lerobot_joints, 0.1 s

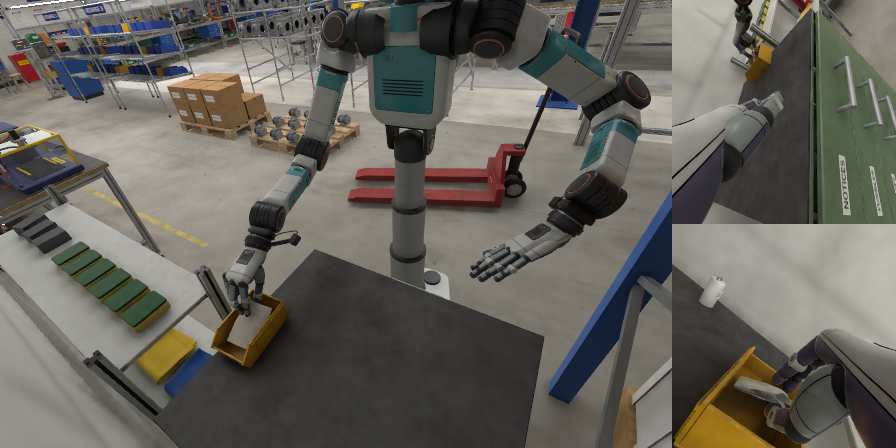R joints 20 13 -21 77 9 -33 15, 638 -125 1056, 38 12 -92, 91 12 39, 20, tips 15 30 122, 24 65 123, 6 65 123, -8 32 78, -18 32 70. L joints -43 48 22 115 82 -45 -72, 297 380 1073, 27 10 -96, -55 83 -7, 26, tips 55 -104 74, 27 -140 92, 4 -150 96, -18 -142 93, -39 -121 80. Torso joints 714. Camera 873 361 1643, -61 -49 -62, -55 83 -12
{"right_j1.pos": 20.5, "right_j2.pos": 12.8, "right_j3.pos": -21.3, "right_j4.pos": 77.2, "right_j5.pos": 9.1, "right_j6.pos": -32.7, "right_j7.pos": 15.5, "right_grip.pos": 22, "right_thumb_x.pos": 15.1, "right_thumb_y.pos": 29.5, "right_thumb_z.pos": 122.0, "right_index_x.pos": 23.8, "right_index_y.pos": 64.8, "right_index_z.pos": 123.2, "right_middle_x.pos": 6.2, "right_middle_y.pos": 64.8, "right_middle_z.pos": 122.8, "right_ring_x.pos": -8.4, "right_ring_y.pos": 31.7, "right_ring_z.pos": 78.5, "right_little_x.pos": -18.2, "right_little_y.pos": 32.3, "right_little_z.pos": 70.2, "left_j1.pos": -42.9, "left_j2.pos": 48.0, "left_j3.pos": 22.1, "left_j4.pos": 114.8, "left_j5.pos": 82.4, "left_j6.pos": -45.4, "left_j7.pos": -72.5, "left_grip.pos": 28, "left_thumb_x.pos": 55.5, "left_thumb_y.pos": -103.7, "left_thumb_z.pos": 74.1, "left_index_x.pos": 26.8, "left_index_y.pos": -140.1, "left_index_z.pos": 92.2, "left_middle_x.pos": 4.5, "left_middle_y.pos": -149.7, "left_middle_z.pos": 96.5, "left_ring_x.pos": -17.5, "left_ring_y.pos": -141.6, "left_ring_z.pos": 92.8, "left_little_x.pos": -39.4, "left_little_y.pos": -121.0, "left_little_z.pos": 80.3, "t1.pos": 713.6}

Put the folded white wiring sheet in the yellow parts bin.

{"right_j1.pos": 20.8, "right_j2.pos": 13.8, "right_j3.pos": -21.2, "right_j4.pos": 82.2, "right_j5.pos": 10.2, "right_j6.pos": -39.3, "right_j7.pos": 15.8, "right_grip.pos": 22, "right_thumb_x.pos": 15.2, "right_thumb_y.pos": 29.3, "right_thumb_z.pos": 122.0, "right_index_x.pos": 23.8, "right_index_y.pos": 64.7, "right_index_z.pos": 123.3, "right_middle_x.pos": 6.1, "right_middle_y.pos": 65.2, "right_middle_z.pos": 122.9, "right_ring_x.pos": -8.4, "right_ring_y.pos": 31.7, "right_ring_z.pos": 78.3, "right_little_x.pos": -17.9, "right_little_y.pos": 32.6, "right_little_z.pos": 70.3, "left_j1.pos": -43.0, "left_j2.pos": 48.0, "left_j3.pos": 22.1, "left_j4.pos": 114.9, "left_j5.pos": 82.4, "left_j6.pos": -45.4, "left_j7.pos": -72.5, "left_grip.pos": 29, "left_thumb_x.pos": 55.6, "left_thumb_y.pos": -103.7, "left_thumb_z.pos": 74.1, "left_index_x.pos": 26.6, "left_index_y.pos": -139.7, "left_index_z.pos": 92.6, "left_middle_x.pos": 4.5, "left_middle_y.pos": -150.3, "left_middle_z.pos": 96.2, "left_ring_x.pos": -17.5, "left_ring_y.pos": -141.2, "left_ring_z.pos": 92.4, "left_little_x.pos": -39.5, "left_little_y.pos": -121.2, "left_little_z.pos": 80.4, "t1.pos": 713.6}
